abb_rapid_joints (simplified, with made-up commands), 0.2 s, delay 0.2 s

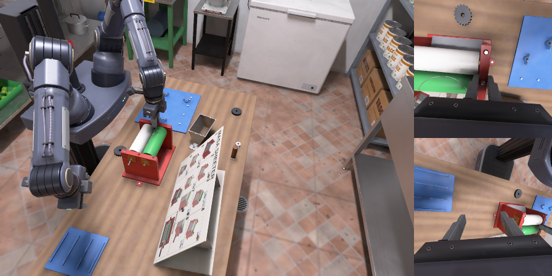R joints 10 35 -56 76 23 90 -83, 354 -492 205, -15 40 -91, -31 85 42, 72. L joints -47 51 -8 89 -11 54 51, 409 -96 147, 0 0 -100, -4 100 0, 17. Torso joints 545. Base. Camera 766 -819 933, -13 67 -73, 96 27 8
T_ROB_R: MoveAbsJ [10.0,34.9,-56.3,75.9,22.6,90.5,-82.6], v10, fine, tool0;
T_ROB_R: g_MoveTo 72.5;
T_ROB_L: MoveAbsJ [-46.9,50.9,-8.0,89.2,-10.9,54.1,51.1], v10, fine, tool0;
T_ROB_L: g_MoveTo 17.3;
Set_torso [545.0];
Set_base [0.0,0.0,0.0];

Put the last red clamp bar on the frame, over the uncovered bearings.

T_ROB_L: MoveAbsJ [-46.7,50.9,-7.9,89.0,-11.0,54.4,50.6], v10, fine, tool0;
T_ROB_L: g_MoveTo 32.3;
